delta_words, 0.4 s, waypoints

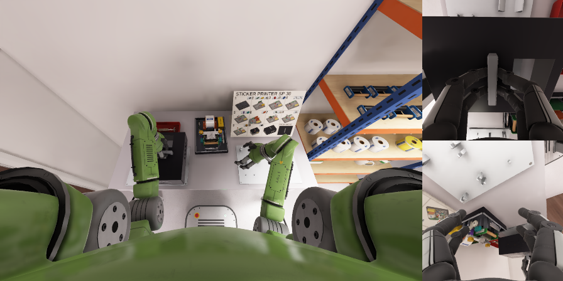R 172 689 301, -41 88 23, -50 0 -87, 92, tips 18 -54 146, 18 54 147, -18 54 147, -18 -54 147. L -254 669 313, 0 100 0, 0 0 100, 9, tips 19 12 146, 18 -13 146, -18 -13 145, -18 12 146. Base. Head 0 60. Camera 827, 0 87 50, 100 0 0

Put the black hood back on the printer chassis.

R right 0 open 1t500500500i500500500m500500500r500500500 L up 12 close 9t500469481i500542471m500541472r500459471 B500500500
